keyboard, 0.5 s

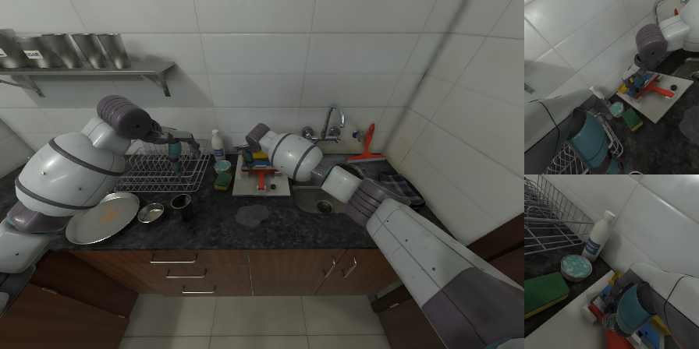R -65 572 710, 1 100 0, -30 0 95, 17, tips 23 40 153, 33 78 155, 9 77 154. L -276 401 509, 0 100 0, -26 0 -97, 87, tips 22 -5 153, 30 -111 155, 6 -112 154. Base. Head 0 42. Camera 645, 0 67 74, 100 0 0

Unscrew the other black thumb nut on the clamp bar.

R> d1 w2 q36 x15 thumb 0 1 -1
